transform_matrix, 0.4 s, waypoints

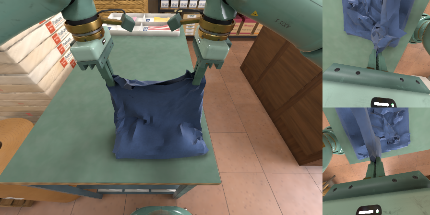R 473 -100 1034, -2 8 -100, 100 0 -2, 3. L 467 143 1035, -3 -8 -100, -100 0 3, 4. Base. Head 0 52. Camera 178 0 1281, 62 0 -79, 0 -100 0
right matrix: 0.001 1.000 -0.025 0.473 0.997 0.001 0.076 -0.100 0.076 -0.025 -0.997 1.034; gripper: 0.003
left matrix: 0.000 -1.000 -0.027 0.467 -0.997 0.002 -0.076 0.143 0.076 0.027 -0.997 1.035; gripper: 0.004
base: 0.000 0.000 0.000
head: 0.000 0.906

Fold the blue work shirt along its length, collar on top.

right matrix: 0.004 0.997 -0.073 0.502 0.998 0.001 0.069 -0.102 0.069 -0.073 -0.995 1.002; gripper: 0.000
left matrix: 0.003 -0.997 -0.074 0.493 -0.998 0.002 -0.066 0.142 0.066 0.074 -0.995 1.002; gripper: 0.002
head: 0.002 0.906
